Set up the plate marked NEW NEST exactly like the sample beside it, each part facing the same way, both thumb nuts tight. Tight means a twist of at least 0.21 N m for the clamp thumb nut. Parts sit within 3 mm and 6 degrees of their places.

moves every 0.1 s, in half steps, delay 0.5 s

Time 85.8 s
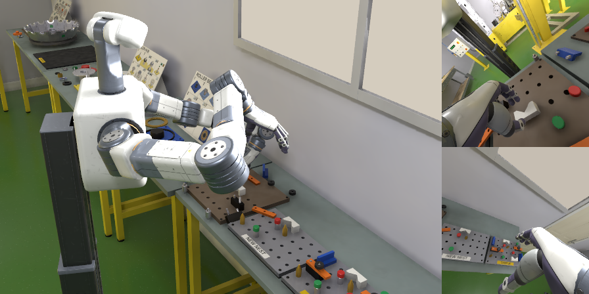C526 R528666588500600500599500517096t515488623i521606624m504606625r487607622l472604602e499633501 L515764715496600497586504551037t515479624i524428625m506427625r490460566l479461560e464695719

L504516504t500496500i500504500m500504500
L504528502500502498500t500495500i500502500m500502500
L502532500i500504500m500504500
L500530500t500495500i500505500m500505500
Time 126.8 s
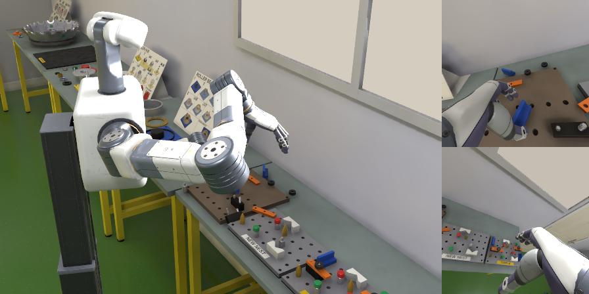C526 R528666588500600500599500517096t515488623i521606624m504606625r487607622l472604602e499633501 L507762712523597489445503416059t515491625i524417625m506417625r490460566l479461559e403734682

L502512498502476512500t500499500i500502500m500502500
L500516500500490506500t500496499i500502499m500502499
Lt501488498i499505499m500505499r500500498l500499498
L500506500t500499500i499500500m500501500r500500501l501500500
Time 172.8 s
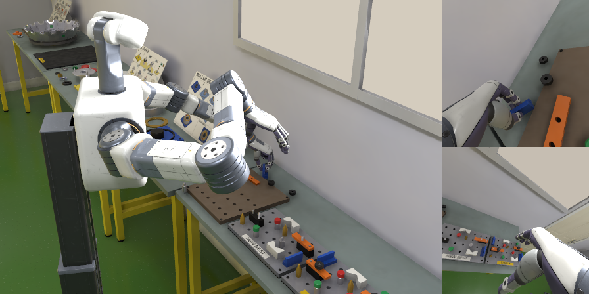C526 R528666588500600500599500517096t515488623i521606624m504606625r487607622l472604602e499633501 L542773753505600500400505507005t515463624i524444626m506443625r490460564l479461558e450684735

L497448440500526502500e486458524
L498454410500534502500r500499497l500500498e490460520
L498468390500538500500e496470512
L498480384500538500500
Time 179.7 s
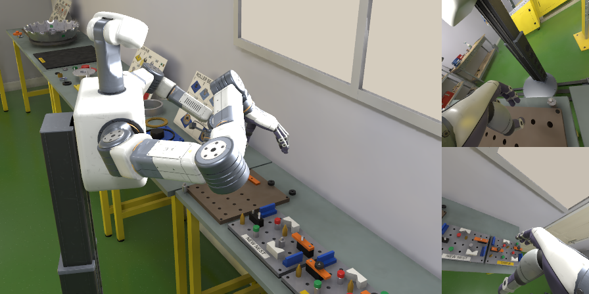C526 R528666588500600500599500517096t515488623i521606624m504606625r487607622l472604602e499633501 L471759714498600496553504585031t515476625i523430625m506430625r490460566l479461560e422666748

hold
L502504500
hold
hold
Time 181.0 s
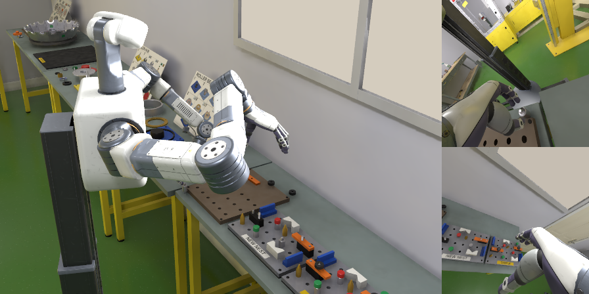C526 R528666588500600500599500517096t515488623i521606624m504606625r487607622l472604602e499633501 L459768720498600498569503572031t515476625i523430625m506430625r490460566l479461560e422668747

L500502500t500497499i500501500m500501499
Lt501492497i500502499m500503498r500500498l500499499
Lt501487496i499504499m500505498r500500497l501500497
Li499505498r500500497l501500497
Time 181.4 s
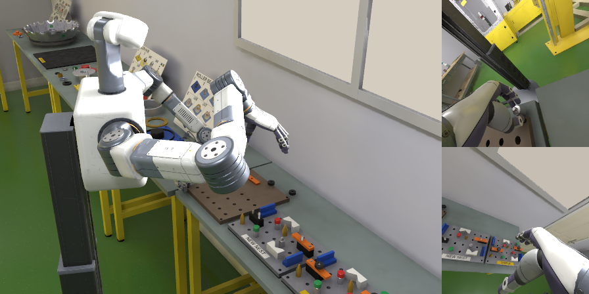C526 R528666588500600500599500517096t515488623i521606624m504606625r487607622l472604602e499633501 L459775720498600498570503572021t515471625i523434625m506435625r490460566l479461560e424671747

L500500500i499506498m500506498r500500497l501500497
Lt501488496i499507498m500507497r500500497l501500497
Lr500500497
Lr500500497l500500498
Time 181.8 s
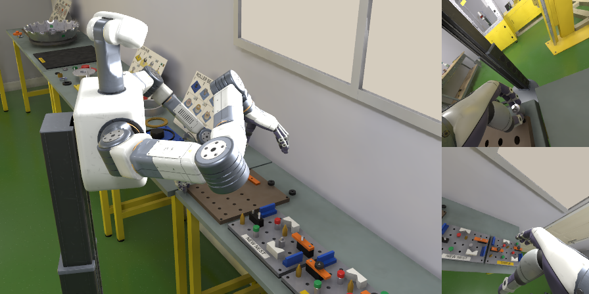C526 R528666588500600500599500517096t515488623i521606624m504606625r487607622l472604602e499633501 L459775720498600498570503572017t515468624i524436625m506437625r490460566l479461559e424671746

hold
L500494500r500499497l500499498
L500484500
L506468494500494500500
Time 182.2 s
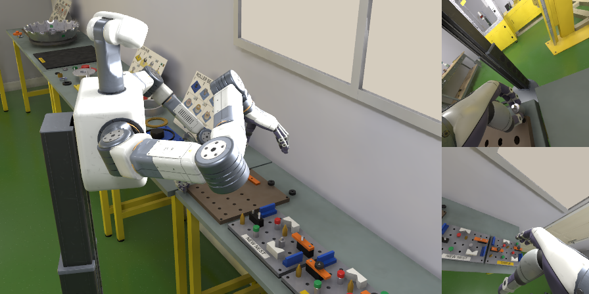C526 R528666588500600500599500517096t515488623i521606624m504606625r487607622l472604602e499633501 L459775720498600498570503572015t516467624i523437625m506438625r490460561l480461555e424671746

L518448484500484500500t500488496r499499499l500499499
L541438469500472500500
L563438449500464500500
L581452432500460500500r500498499l500499499
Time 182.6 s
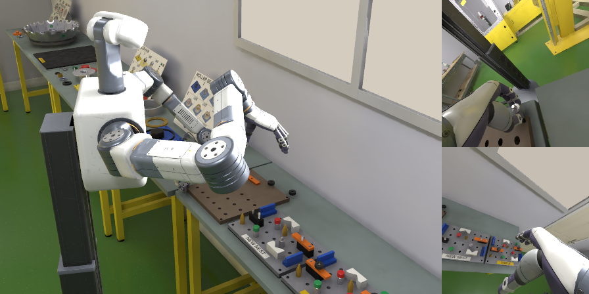C526 R528666588500600500599500517096t515488623i521606624m504606625r487607622l472604602e499633501 L459774720498600498569503572015t516467624i523437625m506438625r491460558l479460552e424671747

L593464424500460500500
L596476422500460500500e548514491
L596482422498460500500
L596486420498458498500
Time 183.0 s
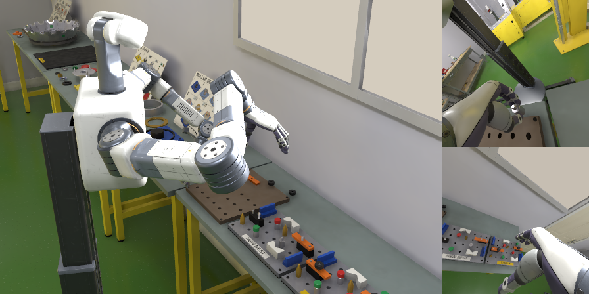C526 R527666588500600500599500517096t515488623i521606624m504606625r487607622l472604602e499633501 L465764715498600498558503582015t515467624i523437625m506438625r490459557l479459552e422667747

L596490422500458498500
L596492422500458498500
L596492422500460498500
L598494420500460498500e565516473
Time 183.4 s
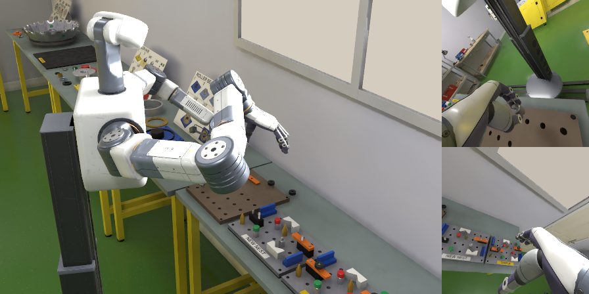C526 R528666588500600500599500517096t515488623i521606624m504606625r487607622l472604602e499633501 L484758700499600497534503594014t515467624i523437625m506438625r490457556l478458551e431670746

L598494420500460498500e569512469
L596494422500458500500
L596492420498458498500
L596494420500458498500
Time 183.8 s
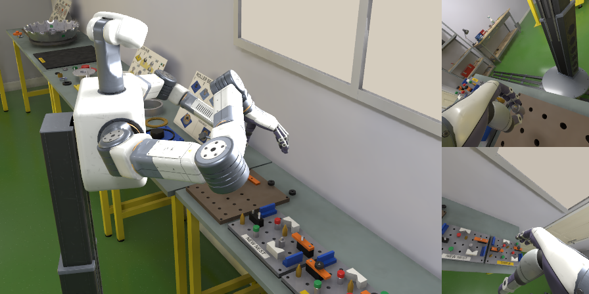C526 R528666588500600500599500517096t515488623i521606624m504606625r487607622l472604602e499633501 L502757685500600497507503600014t515467624i523437625m506438625r490457556l478458551e441675742

L598492420500458498500
L598494420500458498500e577498445
L598494422500458498500e577494439
L598498422500460498500e577494431
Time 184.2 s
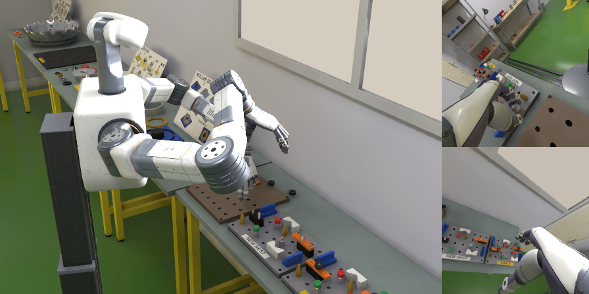C526 R528666588500600500599500517096t515488623i521606624m504606625r487607622l472604602e499633501 L520756670500600497480503598014t515467624i523437625m506438625r490457556l478458551e455677735

L598498422500458498500e577492423
L598504420502458498500e574496413
L598508422502458498500e568502405
L593520424502460498500e560514395
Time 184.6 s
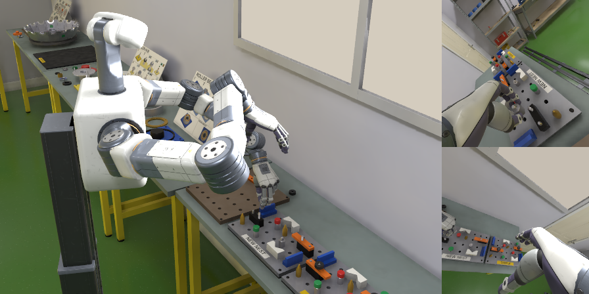C526 R528666588500600500599500517096t515488623i521606624m504606625r487607622l472604602e500633501 L537755656501600497457504590014t515467624i523437625m506438625r490457556l478458551e465678728

L595532424502458498500e554520381
L579546436502460498500
L557556455502466498500
L532554477502476498500
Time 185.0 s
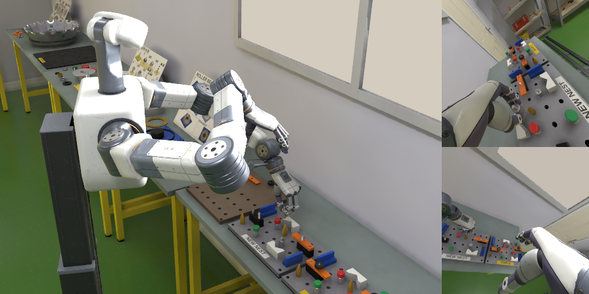C526 R528666588500600500599500517096t515488623i521606624m504606625r487607622l472604602e499633501 L557755639502600497432503573014t515467624i523437625m506438625r490457556l478458551e483678709

L514540492
L504524500500494498500
L500512504500498498500
L500506502
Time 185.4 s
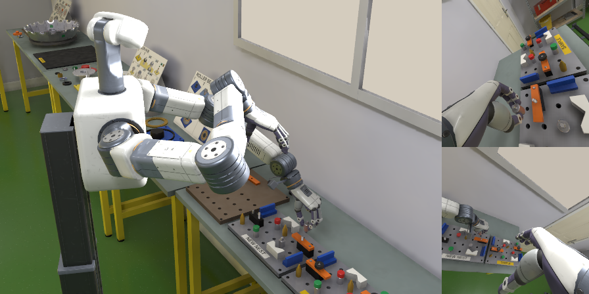C526 R528666588500600500599500517096t515488623i521606624m504606625r487607622l472604602e500633501 L572761628502600498417503556014t515467624i523437625m506438625r490457556l478458551e491681692

hold
hold
hold
hold
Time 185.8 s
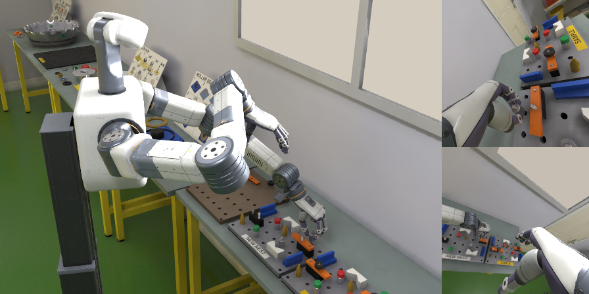C526 R528666588500600500599500517096t515488623i521606624m504606625r487607622l472604602e499633501 L575768625503600498413504549014t515467624i523437625m506438625r490457556l478458551e491686682

L500504500498500498500
L502508502
L502512502
L500512500
L500514500
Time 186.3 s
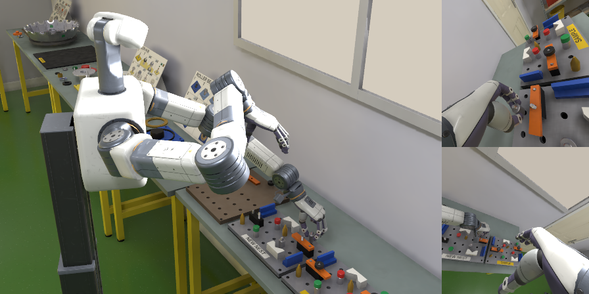C526 R528666588500600500599500517096t515488623i521606624m504606625r487607622l472604602e499633501 L575768626504600499413504549014t515467624i523437625m506438625r490457556l478458551e491686682

L500514500
L500514500
L498512500
L500508500
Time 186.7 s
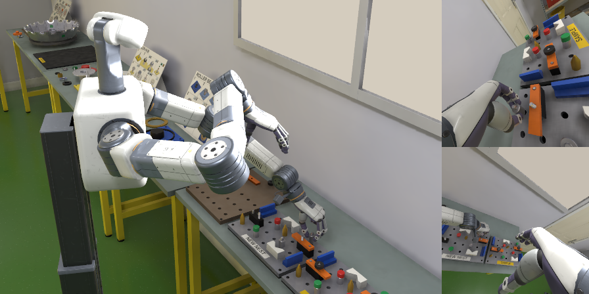C526 R528666588500600500599500517096t515488623i521606624m504606625r487607622l472604602e499633501 L575770626505600498413505549014t515467624i523437625m506438625r490457556l478458551e491688682

L500504500
hold
hold
hold
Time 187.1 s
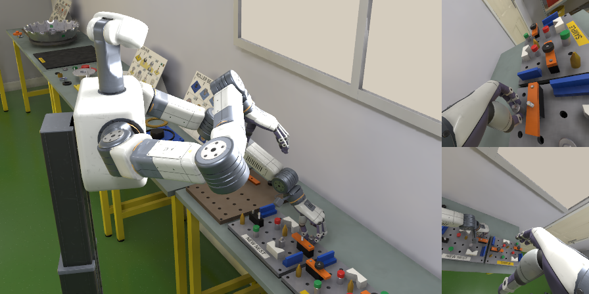C526 R528666588500600500599500517096t515488623i521606624m504606625r487607622l472604602e499633501 L575772626504600498413505549014t515467624i523437625m506438625r490457556l478458551e490689680

hold
L500502500
hold
Lt501488497i499507498m500505499
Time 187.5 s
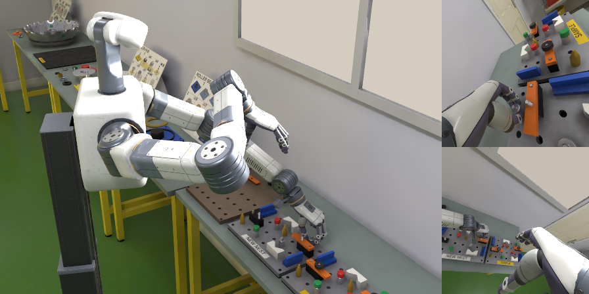C526 R528666588500600500599500517096t515488623i521606624m504606625r487607622l472604602e499633501 L575773626505600498413505549014t515467624i523437625m506438625r490457556l478458551e490690680

hold
hold
Lt500494498i500503499m500503499
Lt500500499i500499500m500500499
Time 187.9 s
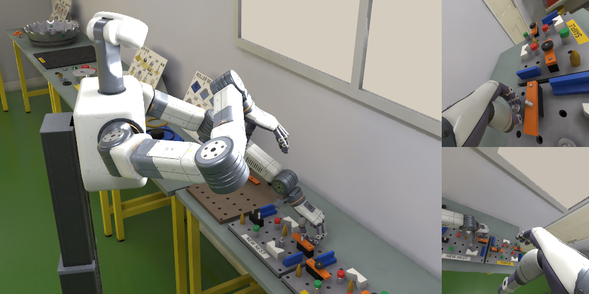C526 R528666588500600500599500517096t515488623i521606624m504606625r487607622l472604602e499633501 L575773626505600498413505549014t515467624i523437625m506438625r490457556l478458551e490690679

Lt500502500i500497500m500498500
Lt500504500i500496500m500496500
L500500500t500507500i500494500m500493500r500501502l500501501
Li500496500m500494500r500503503l501503503
Lr500502506l500501504
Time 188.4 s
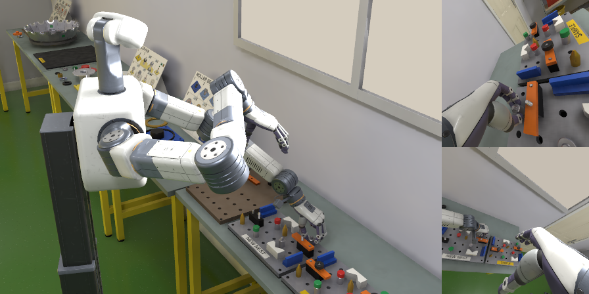C526 R528666588500600500599500517096t515488623i521606624m504606625r487607622l472604602e499633501 L575773626505600498413505549016t515468624i524437625m506438625r490457556l478458551e490690679

Lr500501504l500501503
Ll500501505
L500498500r500500502l501501504
Lr500500502l501500504
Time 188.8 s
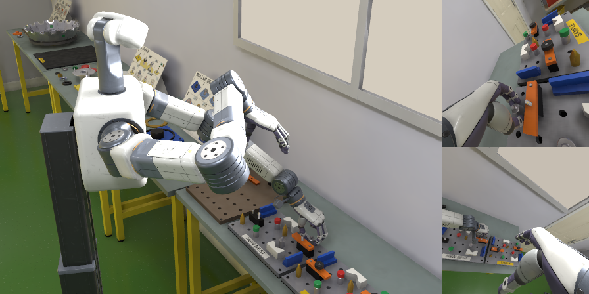C526 R528666588500600500599500517096t515488623i521606624m504606625r487607622l472604602e499633501 L575774626505600498413505549028t515474624i524431625m506431625r490459558l478460552e490690679

L500498500r500500502
Lr500500502
Lr500500502
Lr500500502
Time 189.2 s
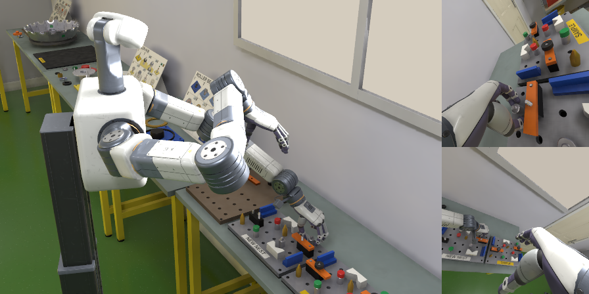C526 R528666588500600500599500517096t515488623i521606624m504606625r487607622l472604602e499633501 L575773626505600498413505549030t515476624i524430625m506430625r490460562l478461558e490690679

L500492500
L500476502
L494456516500494500500t500503500i500498500m500498500
L483442540498486500500
L469446571500476502500e482464600
L458458595500472502500e468472607
